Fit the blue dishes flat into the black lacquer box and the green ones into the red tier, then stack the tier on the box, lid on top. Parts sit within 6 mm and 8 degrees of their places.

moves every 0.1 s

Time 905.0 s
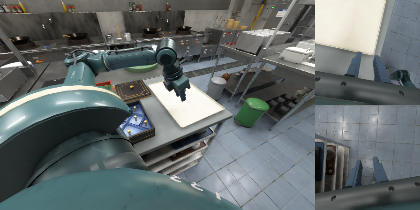C542 R620574260532591527564500423026e614525172 L529576348535592519548500412028e436540348 E550542

L559497487501484497500e571499520
L549499489501488498500
L536499492501492499500
L519499495500496499500
L506499498
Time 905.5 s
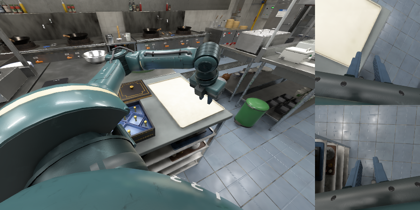C542 R620575261532591527564500423026e614525172 L552575343533590528564500423028e464540354 E550542

hold
hold
hold
hold
B500500503
B500500512
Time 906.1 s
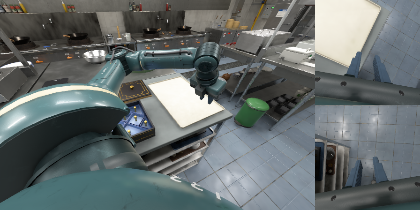C542 R620575261532591527564500423026e614525172 L552575343533590528564500423028e464540354 E550542

B498501525
B497502538
B495503550
B495503560
B494503568
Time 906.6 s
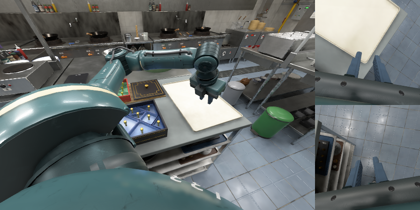C542 R620575261532591527564500423026e614525172 L552575343533590528564500423028e464540354 E550542

B494503573
B493504577
L500500500 B493504579
B493504577
B494503572
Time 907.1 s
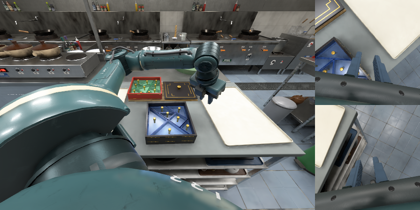C542 R620574260532591527564500423026e614525172 L552575343534590528564500423028e464540354 E550542

B494503566
B495503558
B496503549
B497502537
B498501524
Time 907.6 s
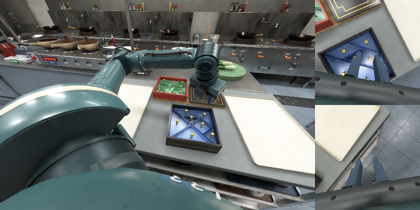C542 R620574260532591527564500423026e614525172 L552575343534590527564500423028e464540354 E550542

B499500511
B499500508
B499502516
B499503530
B498505544
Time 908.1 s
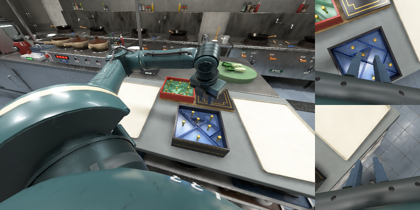C542 R620575261532591527564500423026e614526172 L552575343533590528564500423028e464540354 E550542

B498506555
B497506565
B497507571
B496507576
B497508578
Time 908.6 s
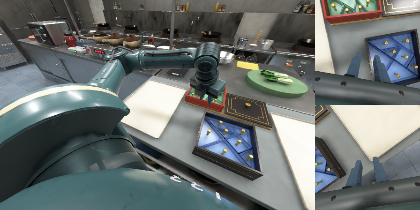C542 R620575261532591527564500423026e614525172 L552575343533590528564500423028e464540354 E550542

B497507577
B497507573
B496507568
B497506561
B498505550
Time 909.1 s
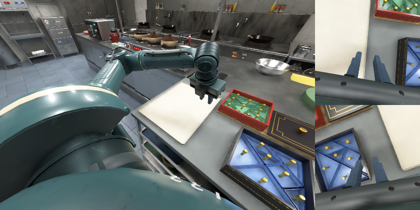C542 R620574260532591527564500423026e614525172 L552575343534590527564500423028e464540354 E550542

B499504539
B499502525
B499501512
hold
hold
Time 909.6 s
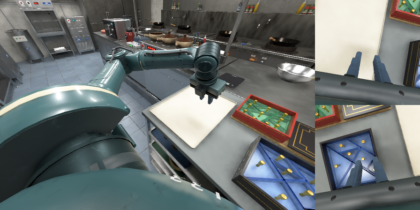C542 R620574261532591527564500423026e614525172 L552575343533590528564500423028e464540354 E550542

hold
hold
hold
E495500
E475500
E443500
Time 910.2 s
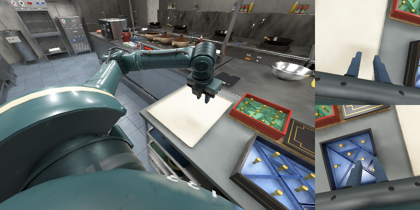C542 R619574266531591529568500426026e617525178 L546575345532590529568500427028e458540352 E547542

E408500
E381500
E368500
E371500
E390500
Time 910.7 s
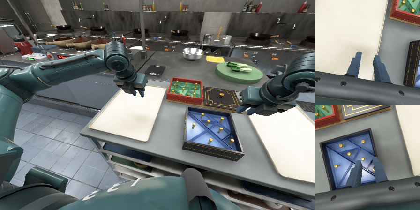C542 R575575329509591541598500479026e625525256 L470575351509590542598500479028e394540306 E512542

E422500
hold
hold
hold
hold
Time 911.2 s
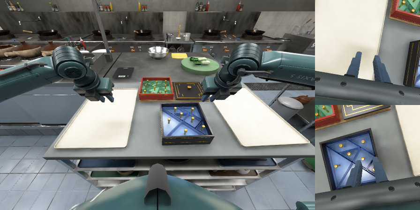C542 R553574342500591542600500499026e617525281 L446575343500590543600500500028e381540283 E500542

hold
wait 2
R494504516503500500500 L505504516502500500500
R487507533505500500500 L511507533505500500500
R482511547508500500500 L515511547508500500500
R480512554511500500500 L518512553511500500500
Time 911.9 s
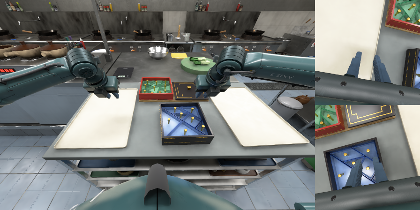C542 R548577354500588548600500500026e611527288 L449578354500587549600500500028e386542288 E500542

R478513557514499500500 L519512556514500500500e524509522
R478513557516499500500e472510525 L519512557515500500500e525509521
R478512557517499501500 L519512558516500500500e527510520
R477511557517499501500 L519512557516500500500
R478512557516500500500 L519512557516500501500
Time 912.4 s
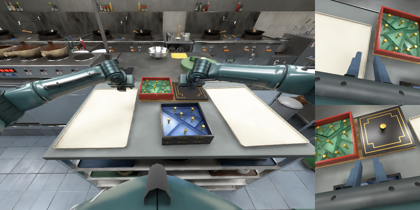C542 R538583381500574567600500501026e596533301 L459583381500574567600500500028e400547300 E500542

R478512558515500500500 L519512557516499501500
R478512556514499501500 L519512555514500500500
R479511553513499501500 L518511552512500500500e542510515
R483508543510500500500 L515508543509500500500
R487506532506500500500 L511505531507500500500
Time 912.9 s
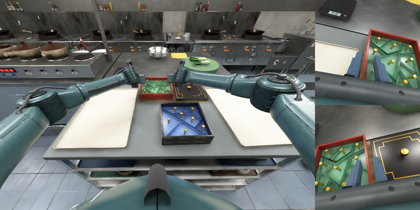C542 R528589410499556583600500501026e574543310 L468589409499557582600500501028e421554308 E500542

R493503517 L505502516
R498500505502500500500 L502501506
hold
hold
hold
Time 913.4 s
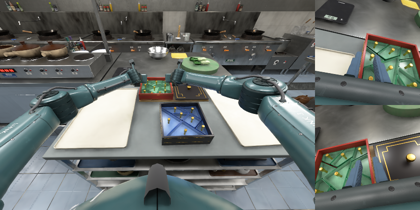C542 R525590416499553585600499501026e569545311 L471591416499553585600500501028e426555309 E500542

hold
L499500499
hold
L500500499
hold
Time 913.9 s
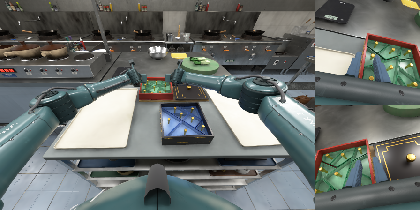C542 R525590416499553585600500501026e569545311 L470591415499553585600500501028e425555309 E500542

hold
hold
R500510507500500501500 L498510507
R499522514 L497521514500499500500
R498531516 L497530516
R499532514 L498530514
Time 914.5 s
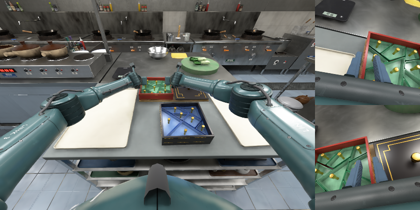C542 R525598420499553585600500501026e562550311 L470598420498553585600500502028e432558309 E500542

R500528508 L499527508
R500522502 L500521503
R500514500 L500514500
R500507500 L500507500
hold
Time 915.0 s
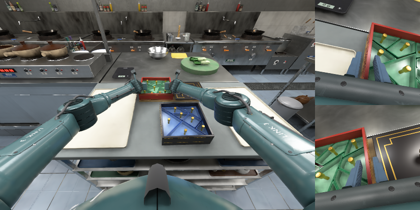C542 R525608423499553585600500501026e554557310 L469608422498553585600500502028e439562309 E500542

hold
hold
R500500500500501500475 L500500500500499500472
hold
L500500500500500500500
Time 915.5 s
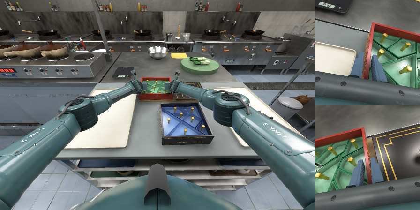C542 R525608423500553585600500500011e553557310 L469608422498553585600500503014e439562309 E500542

R500500500
hold
hold
R499497500 L499497500
R499492500 L499492500
R500486500 L500485500
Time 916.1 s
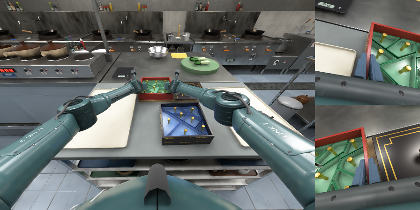C542 R525608422500553585600500500008e554556310 L469607421498554584600500502008e438562308 E500542

R501479500 L500479500
R501475500 L501475500e492487503
R500472500 L500473500
R500472500 L500472500
R500474500 L500474500
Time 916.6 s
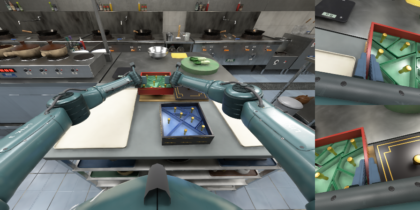C542 R525596422500553585600500500008e559550311 L469596422498554584600500502008e434556310 E500542

R500477500 L500477500
R500481499 L500480500
R500486499 L500486500
L500492500
hold
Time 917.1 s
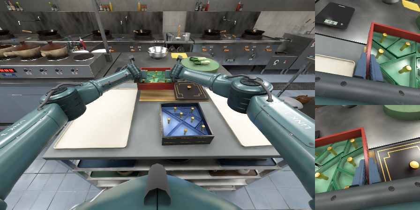C542 R525588422500553585600500500008e561545311 L469588422498554584600501502008e432553310 E500542

hold
R500498499
hold
L500497499
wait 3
R500499491 L500498491
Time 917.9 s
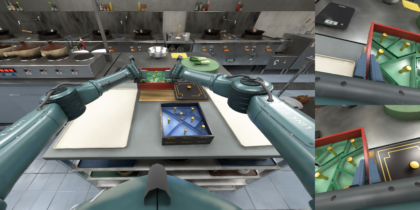C542 R525588422500553585600500500008e561545311 L469588421498554584600501502008e432553310 E500542

R500499481 L500498480
R501498470 L501498470e469500494
R501497465 L501498465
R501498460 L501499460
R500499457 L500499456500500499500
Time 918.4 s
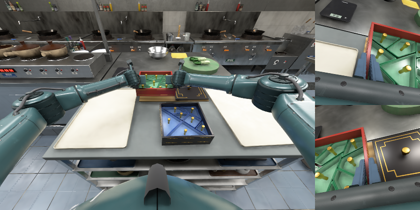C542 R525588405500553585600500500008e577542309 L469588404498553585600501502008e417554306 E500542

R500498456 L500499456
R501498456 L501499455e474501488
R501498457 L501499456
R501499457 L501499457
R500499460 L500499459
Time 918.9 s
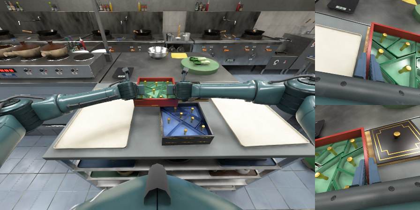C542 R525588382500553585600500500008e590541304 L470588382498553585600500502008e404556301 E500542

R500498465 L500499464
R501498472 L500499471e490499494
R501498479 L501499478
R500499488 L500499487
hold
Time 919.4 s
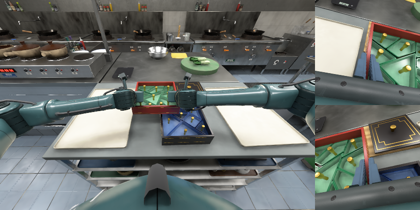C542 R525588371500553585600500500008e594541302 L469588370498553585600500503008e399556298 E500542

L500499499500500500500
hold
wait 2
R501497499 L500498499
hold
hold
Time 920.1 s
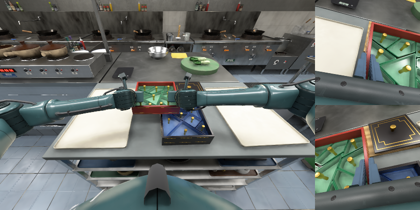C542 R525588371500553585600500500008e594541302 L470588370498553585600500502008e400556297 E500542

hold
hold
B498497500
B493491501
B488484501
B483477502
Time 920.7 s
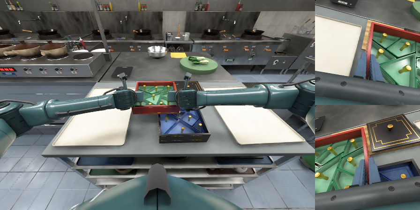C542 R525588371500553585600500500008e593541303 L470588370498553585600500502008e398556298 E500542

B480472502
B477468503
B475466503
B473465504
B473465504
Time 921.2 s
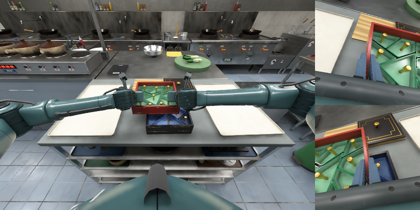C542 R525588371500553585600500500008e592541303 L469588370498553585600500502008e398556299 E500542

B475466503
B477468503
B480472503
B483477502
B487483501
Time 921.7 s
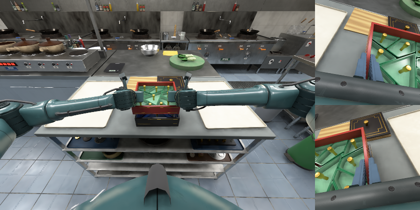C542 R525588371499553585600500501008e593541303 L469587370498553585600500502008e398556298 E500542

B492490501
hold
hold
hold
hold
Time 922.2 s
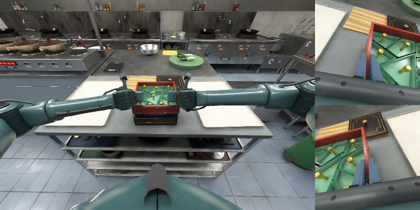C542 R525588371500553585600500500008e594541302 L470588370498553585600500502008e400556297 E500542

hold
R499505500502500502500 L499503500502500501500
R498512501504500503500 L499508500503500502500
R499512500 L499509500
R500507499 L500506499
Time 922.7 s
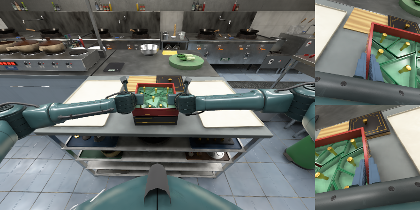C542 R525592371498551586600502501008e594544301 L469591371497551586600502503008e400558297 E500542

R501502499
R501501498 L501500498
R503499497 L503499497
R503499496 L503499495
R502500497500500499500 L502501496
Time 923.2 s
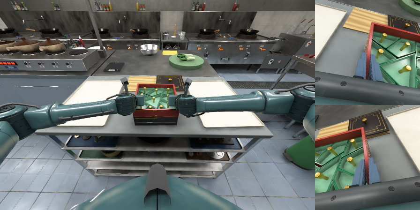C542 R525593370498551586600503501008e595545301 L470591370497551586600502502008e400558297 E500542

L502503497499500498500
R501502499499500499500 L501504498
R501502499 L501504498
R501502499500500500500 L501502498
R501501499 L501501498
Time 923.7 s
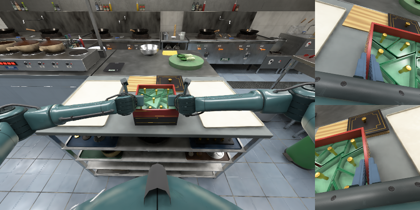C542 R525594371499552585600501500008e594544302 L470593370498552585600501502008e400559297 E500542

L501500498500500500500
hold
hold
R501502499500500500519 L501501498500500500519
hold
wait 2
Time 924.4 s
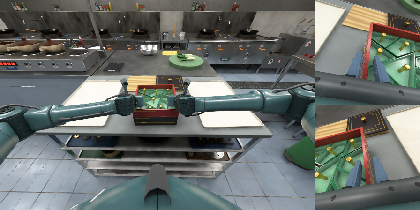C542 R525594371500552585600501500027e594544302 L470593370498552585600501502027e400559297 E500542

R500498500 L500498500
R500483500 L500486500
R505467500499502500500 L500471499e498484503
R524466500495512501500 L495459495499500500500e495477502
R545475500490524501500 L489455488496500500500e488476497
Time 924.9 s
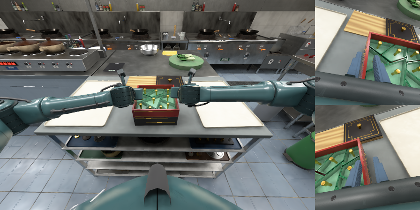C542 R532583371509556582599501489027e596539301 L468580369498553585600501502027e399554298 E500542

R555487500485535503500 L476469475486500500500e477475488
R555495500483541506519 L466488462476500499500
R551500499483543509500 L460499456469501499500
R548501499484544511500 L461501455468501499500
R544502498487544513500 L468501461474501500500
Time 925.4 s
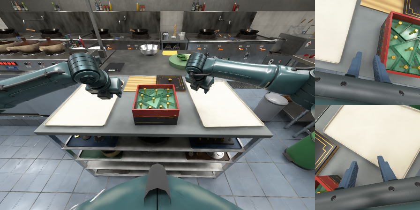C542 R559580370545580540565502424046e594535302 L451574349500585553600500501027e385543288 E500542

R542501498489544515500 L475501470482501500500
R540500499492544516500 L486501483490500500500
R539500500495543517500
R539501500498543518500
R540501500501543518500
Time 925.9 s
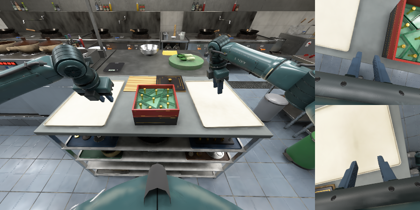C542 R580581369530595498489501401046e593537303 L446575342500591543600500500027e381542283 E500542

R540500500504543518500
R541500501507543517500
R543500501510543516500
R545500502512543514500
R548500502514543512500
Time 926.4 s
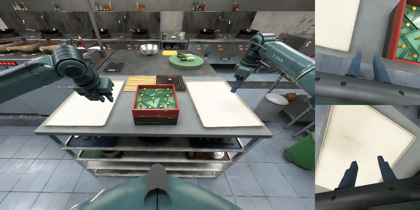C542 R603581370499600503421501438046e604539296 L446575342500591542600500500027e381542283 E500542

R550500502515542510500
R549500502514536507500
R542499502511527504500
R525500501506515502500 L499500500
hold
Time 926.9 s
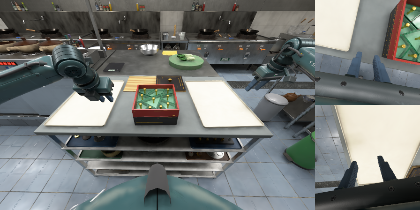C542 R623581370495597524401500483046e615541284 L445575342500591542600500500027e381542283 E500542

hold
R500500500500500499500
hold
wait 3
R499500501 L499501500
R498501501
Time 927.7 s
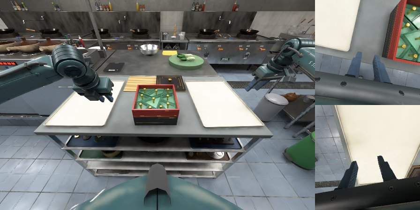C542 R623581370496597524401500483046e615541284 L445575342500591542600500500027e381542283 E500542

hold
hold
hold
L500500501 B501499503
B503497512
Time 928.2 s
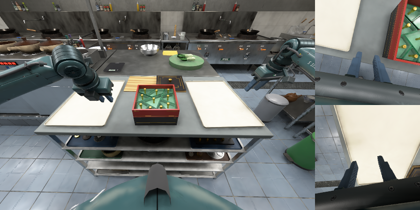C542 R622581371496597524401500483046e615542284 L445575343500591542600500500027e381542283 E500542

B507492525
B510488538
B514484551
B517481561
B519479568
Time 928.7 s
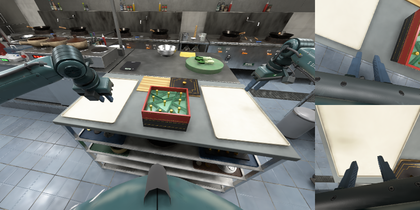C542 R622581371496597524401500483046e615542285 L445575343500590543600500500027e381542283 E500542

B520478573
B521477577
B521476578
B521476577
B520478572
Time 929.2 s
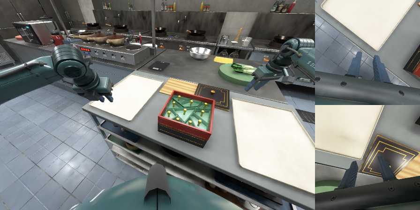C542 R622581371496597524401500483046e615542284 L445575343500591543600500500027e381542283 E500542

B519480566
B516483556
B512486547
B509490534
B505493521
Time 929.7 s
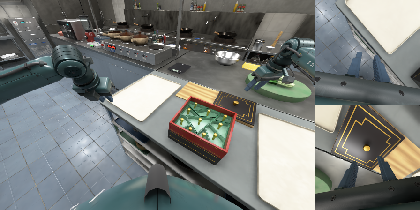C542 R622581370496597524401500483046e615542284 L445575343500591542600500500027e381542283 E500542

B502497509
hold
hold
hold
hold
hold
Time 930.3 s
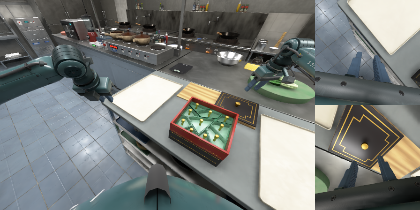C542 R622581371496597524401500483046e615542284 L445575343500591542600500500027e381542283 E500542

R500502501
R501514504
R501528508
R502540512500501500500
R502545514
